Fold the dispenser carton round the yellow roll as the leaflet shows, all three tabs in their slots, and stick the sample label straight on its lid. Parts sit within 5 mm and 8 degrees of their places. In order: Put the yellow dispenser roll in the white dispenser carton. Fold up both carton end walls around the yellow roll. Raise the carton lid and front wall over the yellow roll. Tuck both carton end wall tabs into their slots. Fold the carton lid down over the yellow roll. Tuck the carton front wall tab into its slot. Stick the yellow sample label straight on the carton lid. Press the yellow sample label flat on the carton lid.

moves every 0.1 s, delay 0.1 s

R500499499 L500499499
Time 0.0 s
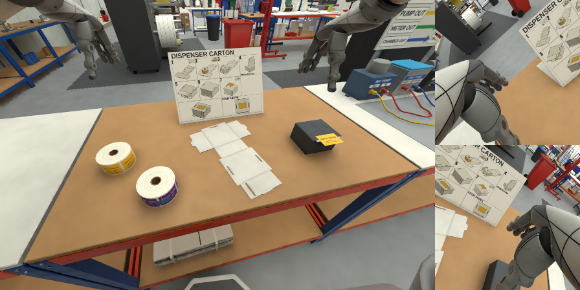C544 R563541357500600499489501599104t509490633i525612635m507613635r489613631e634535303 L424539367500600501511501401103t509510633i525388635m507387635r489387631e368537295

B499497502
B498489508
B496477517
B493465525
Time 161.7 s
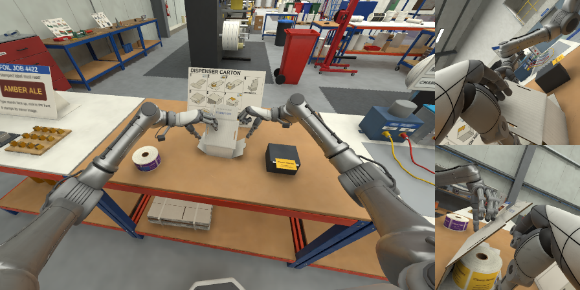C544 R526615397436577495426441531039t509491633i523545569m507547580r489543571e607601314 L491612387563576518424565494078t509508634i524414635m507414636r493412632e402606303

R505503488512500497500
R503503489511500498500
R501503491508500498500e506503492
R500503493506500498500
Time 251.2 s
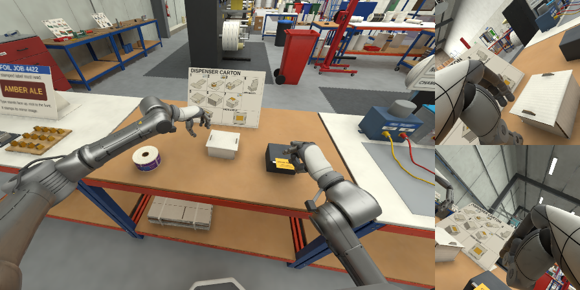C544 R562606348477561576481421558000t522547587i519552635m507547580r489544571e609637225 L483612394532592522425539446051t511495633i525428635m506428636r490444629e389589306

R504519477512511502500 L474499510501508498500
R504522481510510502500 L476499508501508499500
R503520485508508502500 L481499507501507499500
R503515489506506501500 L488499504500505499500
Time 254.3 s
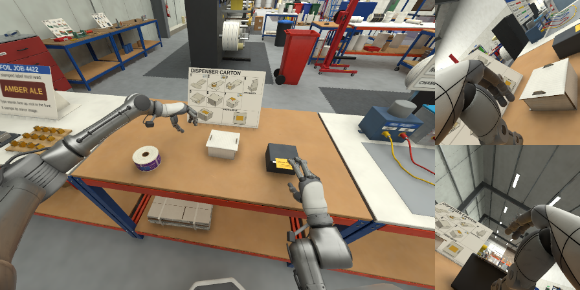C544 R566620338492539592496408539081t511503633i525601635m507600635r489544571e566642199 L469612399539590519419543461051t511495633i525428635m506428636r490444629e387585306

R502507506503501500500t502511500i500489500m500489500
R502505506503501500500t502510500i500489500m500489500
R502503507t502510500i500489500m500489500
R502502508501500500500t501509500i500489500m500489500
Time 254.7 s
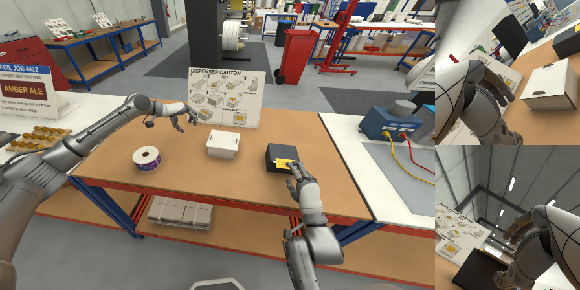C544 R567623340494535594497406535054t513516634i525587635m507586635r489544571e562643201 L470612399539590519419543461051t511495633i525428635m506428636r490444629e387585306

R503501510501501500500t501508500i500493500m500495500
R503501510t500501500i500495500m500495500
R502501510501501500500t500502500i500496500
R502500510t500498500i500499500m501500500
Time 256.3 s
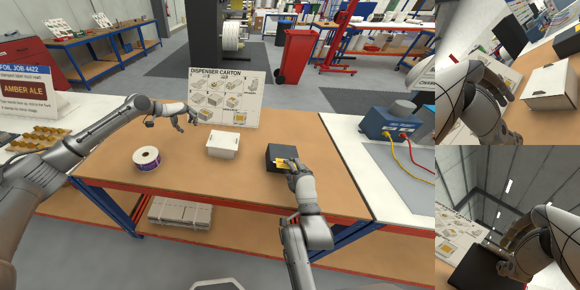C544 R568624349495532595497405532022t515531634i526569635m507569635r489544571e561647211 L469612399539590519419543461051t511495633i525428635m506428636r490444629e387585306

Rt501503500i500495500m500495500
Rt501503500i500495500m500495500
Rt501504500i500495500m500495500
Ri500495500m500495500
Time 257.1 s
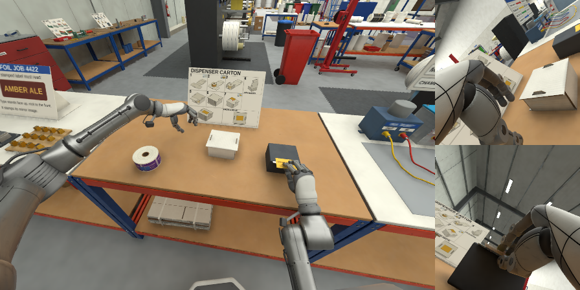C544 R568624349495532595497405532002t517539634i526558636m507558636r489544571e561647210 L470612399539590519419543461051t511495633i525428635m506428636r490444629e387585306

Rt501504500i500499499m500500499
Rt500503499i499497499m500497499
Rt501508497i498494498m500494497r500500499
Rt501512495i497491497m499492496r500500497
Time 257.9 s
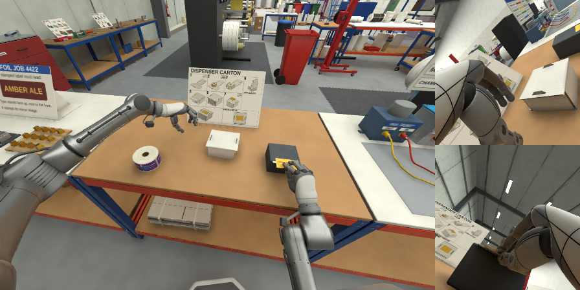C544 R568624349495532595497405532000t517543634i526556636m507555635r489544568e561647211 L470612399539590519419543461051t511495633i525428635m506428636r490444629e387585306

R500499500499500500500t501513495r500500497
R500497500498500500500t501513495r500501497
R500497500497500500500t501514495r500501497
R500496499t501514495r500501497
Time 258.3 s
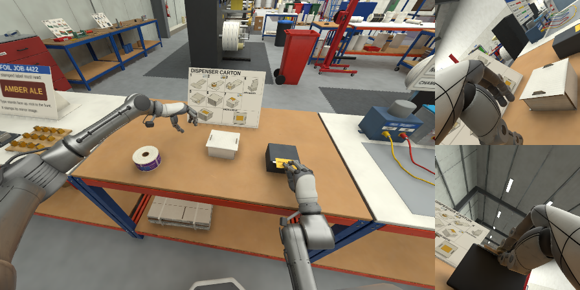C544 R568624349494533594498406533000t517543634i525555636m507554635r489544564e562647211 L469612399539590519419543461051t511495633i525428635m506428636r490444629e387585306

R500495499498501500500t501514495m500496498
R500495500t501515495i499493497r500501498
R500494500498500499500t501515495
R500494500t501515495i499495498r500502499
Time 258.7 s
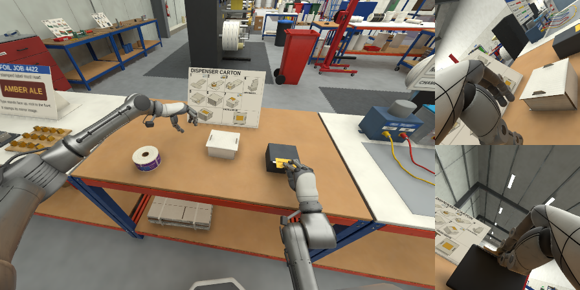C544 R568623349495536593498407536000t517541634i525554636m507553634r489545561e562647211 L469612399539590519419543461051t511495633i525428635m506428636r490444629e387585306

R501494500499500500500t501517494m499499499
R501494500499500500500t501518494i499497499
R501494500499500500500t501518494
R501494499499500500500t501518494m500500501
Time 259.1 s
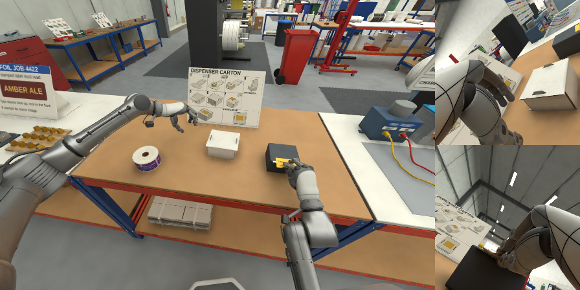C544 R568622350495539592497408539000t517539635i525552635m506552633r489547560e564647211 L469612399539590519419543461051t511495633i525428635m506428636r490444629e387585306

R501494499499500500500t501518494
Rt501518494i499498499m500496498
R501495498t501518494
Rt501518494m500497498
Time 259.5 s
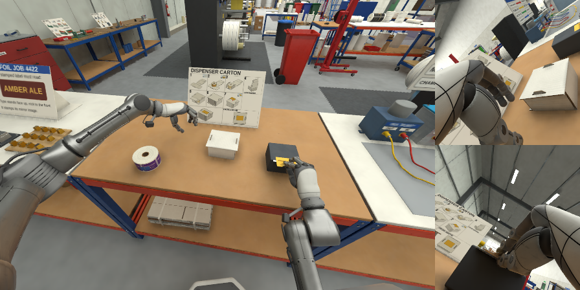C544 R568621350495541591498409541000t517539635i525552635m506551634r489547560e565647212 L470612399539590519419543461051t511495633i525428635m506428636r490444629e387585306

Rt501519493i500499499m500498499
Rt501519493m500499499
Rt501519493
R501498498t501520493
R501499498t501520494
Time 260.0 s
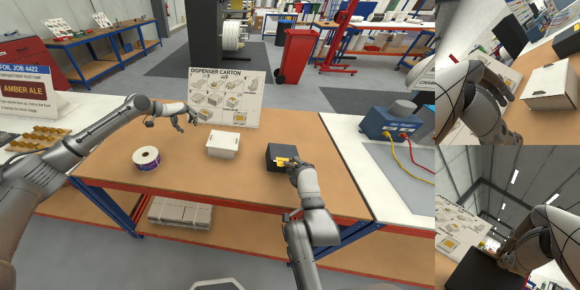C544 R568621350495541591498409541000t516538635i525551635m507551633r489547560e566647212 L470612399539590519419543461051t511495633i525428635m506428636r490444629e387585306

R500500497501499499500t501520494
R500501497502499499500t501520494i500500499
R500502498503499500500t501520493
R500502498503500500500t501520493
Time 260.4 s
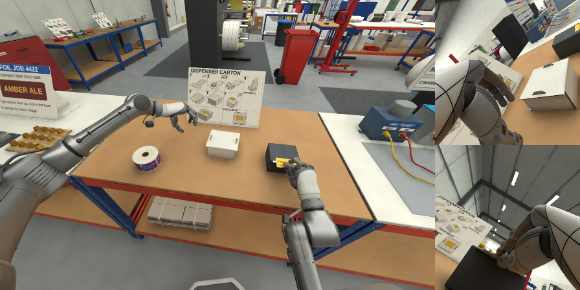C544 R568622350495540592497408539000t516538635i525552635m507551633r489547560e566647211 L469612399539590519419543461051t511495633i525428635m506428636r490444629e386585306

R500502498503500500500t501520493
R500502498t501519493
R500502497502500500500t501519493
R500501497502500500500t501519493
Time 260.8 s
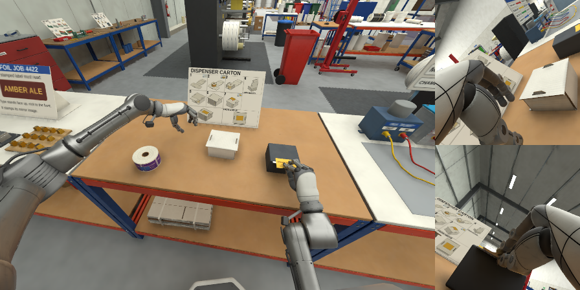C544 R568623349495536593497407536000t517540635i525552635m507552633r489547560e564647210 L469612399539590519419543461051t511495633i525428635m506428636r490444629e387585306

R499501496502500500500t501518493
R499501495502500500500t501518494
R499501494t501519493m499497499
R499501494501499500500t501519493
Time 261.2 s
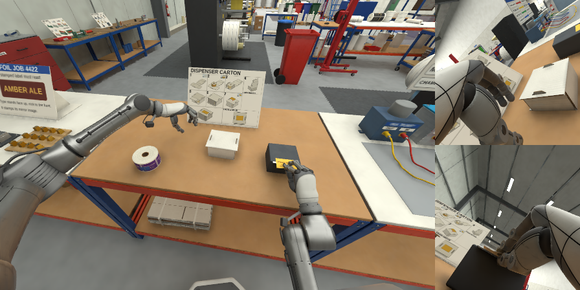C544 R568623348495533594497406533000t517541635i526553635m507553634r489547560e562647209 L469612399539590518419543461051t511495633i525428635m506428636r490444629e386585306

R499501494501499500500t501518493m499496498
R499501494501500500500t501518493
Rt501517494
Rt500517494m500494497
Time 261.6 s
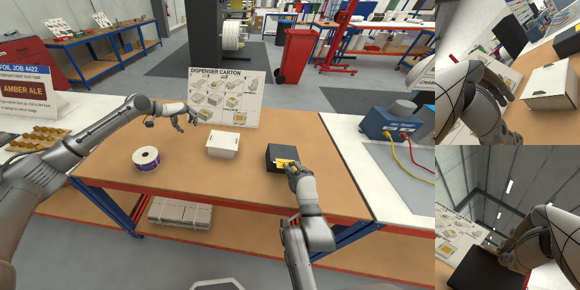C544 R568624348495532595497405531000t517542634i526554636m506554635r489547560e561646209 L469612399539590519419543461051t511495633i525428635m506428636r490444629e386585305

Rt500516494
Rt500516494
Rt500516494
Rt500516494
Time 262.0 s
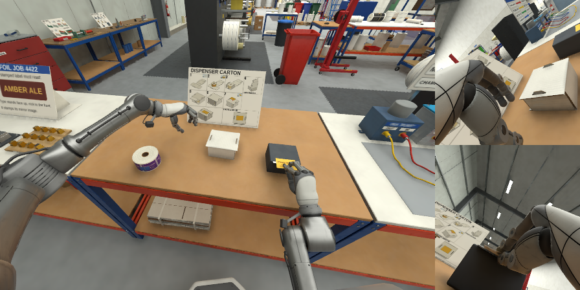C544 R568624348495532595497405531000t517542634i526555636m506554635r489547560e561646209 L469612399539590519419543461051t511495633i525428635m506428636r490444629e386585306

Rt500516494m500493496
Rt500516494
Rt500516494
Rt500516494
Rt500516494m499492496
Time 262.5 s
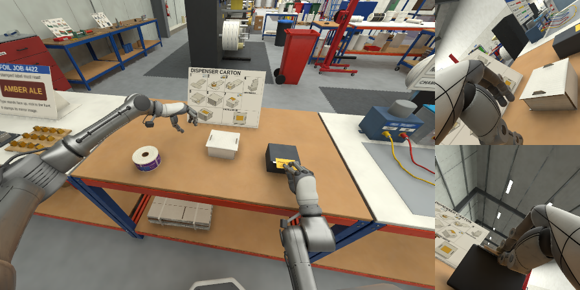C544 R568624348495532595497405531000t517542634i526555636m507554635r489547560e561646209 L469612399539590519419543461051t511495633i525428635m506428636r490444629e386585306

Rt500516494
Rt500516494
Rt500516494
Rt500516494
Rt500516494
Rt500516494
Rt500516494
Rt500516494
Rt500516494
Rt500516494
Rt500516494i499497499m499491495
Rt500516494
Rt500516494
Rt500513495m498493496
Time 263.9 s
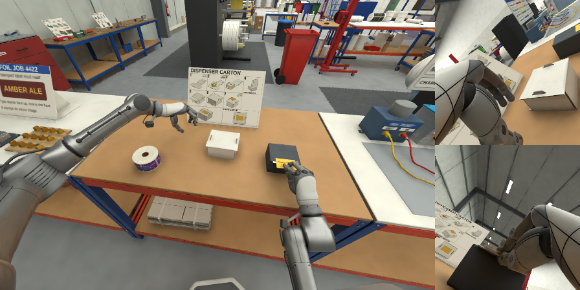C544 R568624348495532595497405532000t517542634i526555636m508554635r489547560e561646209 L469612399539590519419543461051t511495633i525428635m506428636r490444629e386585306

R499500497t500505499i500499500m499497499
R499501498t500499500i500501500m500501500
R500501499
Rt500499500m500501500
Ri501505502m500501500
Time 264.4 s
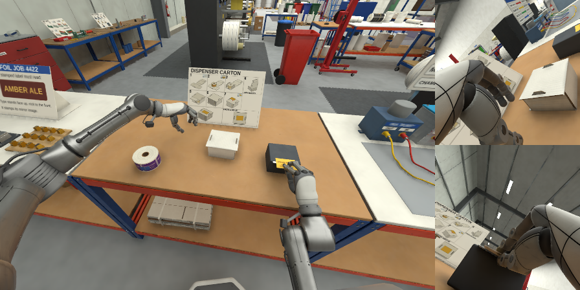C544 R568624348494532595497405531000t517540635i525554636m508555635r489547560e561646210 L469612399539590519419543461051t511495633i525428635m506428636r490444629e387585306

Rt500498500i500505501m500503500
R500501500t499494499i500511500m500508500r500499503
R500501502t499491499i500514499m500509500r500499505
R500501503t499491499i500507498m499507500r500499506
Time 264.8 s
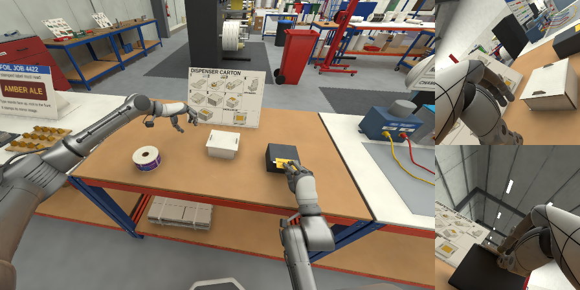C544 R568624349494532595497405532006t516538634i525560637m508560635r489546562e562646210 L469612399539590519419543461051t511495633i525428635m506428636r490444629e387585306

R500501502i500503499r500499506
Rt499495500r500499505
R500500499r500498504
Rr500498503
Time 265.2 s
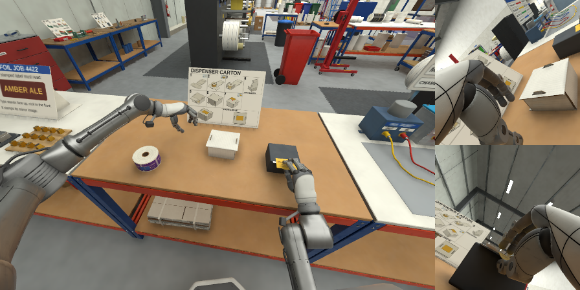C544 R567625350494532595497405532017t516533633i525566635m507565635r489545569e561647211 L470612399539590519419543461051t511495633i525428635m506428636r490444629e387585306

hold
Rt499498501i500499500
Rt500502501
Rt501505500
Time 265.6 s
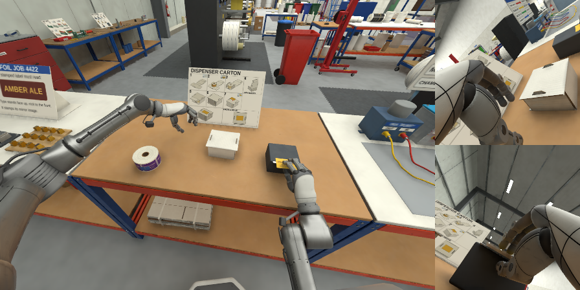C544 R567625350494532595497405532020t515530634i525565635m507565635r489543571e561647211 L469612399539590519419543461051t511495633i525428635m506428636r490444629e387585306

Rt501505500
Rt500502500i500499500m500498500
R500498499t501504500i500496500m500496500
Rt501504500m500496500
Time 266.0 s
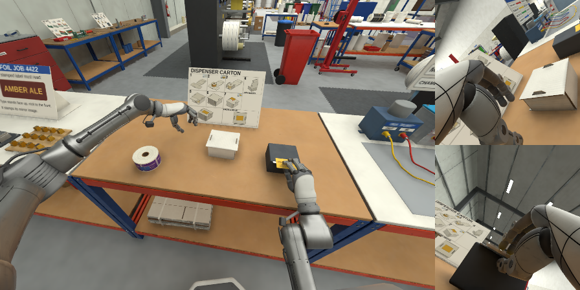C544 R567625350494532595497405532014t516534634i525564635m507565635r489543571e561647211 L469612399539590519419543461051t511495633i525428635m506428636r490444629e387585306

R500498499t501504500i500496500m500495500
Rt501504500i500496500m500495500
Rt501504500i500496500m500495500
Ri500495500m500495500
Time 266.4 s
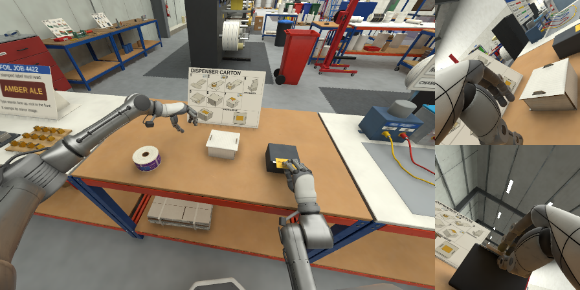C544 R567624350494532595497405532003t517539634i525559635m507558635r489543571e561647211 L470612399539590519419543461051t511495633i525428635m506428636r490444629e387585306

Rt501504500m500497500
Rm500500499
Rt501504500i500500499m500501499
Rt500503499i500497499m500497499
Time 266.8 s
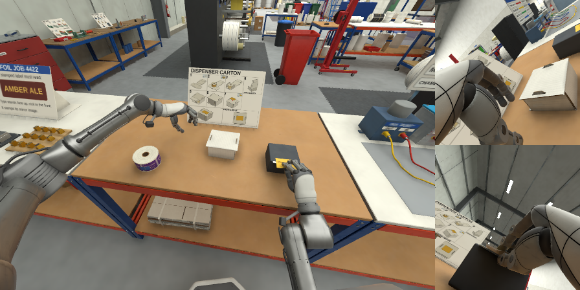C544 R567624350494532595497405532000t517542635i526557636m507557635r489543571e561647211 L469612399539590519419543461051t511495633i525428635m506428636r490444629e387585306

Rt501514495i498492497m499492497r500501498
Rt503524490i496486495m499487494r500500497
Rt503529486i496484493m498486492r500500497
Rt503529486i496485493r500500497
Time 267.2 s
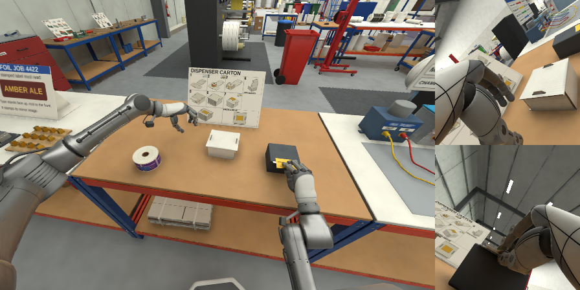C544 R567624350494532595497405532000t517543634i525556636m508555635r489543569e561647211 L469612399539590519419543461051t511495633i525428635m506428636r490444629e387585306

Rt503529486r500500497
R501499499499500500500t503529487i495488495m496485493r500500497
R501498500497500500500t503528487m496485492r500500497
R502496500496500500500t503528487r500501497
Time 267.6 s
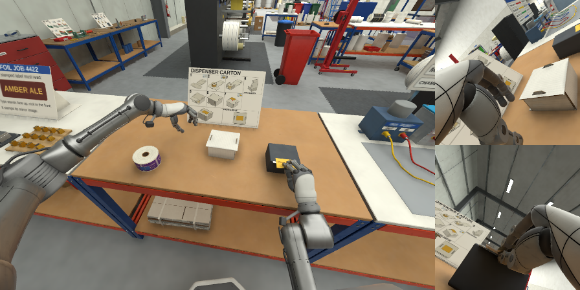C544 R567624350494533594497406533000t518544634i524554635m508555635r489543565e562647211 L470612399539590519419543461051t511495633i525428635m506428636r490444629e387585306

R502495500496500500500t503528487r500501497
R502495500497501500500t503528487r500501497
R502495499497501499500t503529487m499487492r500501498
R502494498498500499500t503529487
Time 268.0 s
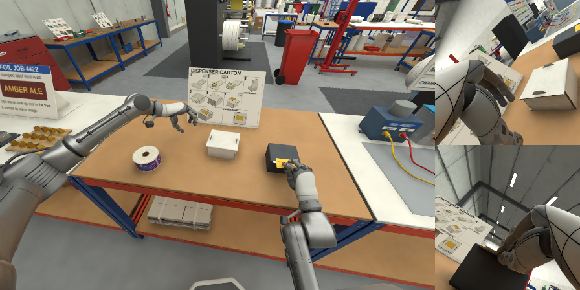C544 R567623350495539592497408539000t517543634i524553635m506553635r489545562e564647211 L470612399539590519419543461051t511495633i525428635m506428636r490444629e387585306

R502494497498500500500t503529486r500502499
R501493496498500500500t503529486i498489495
R500493495498500500500t503530486
R500493494t503530486i498490495
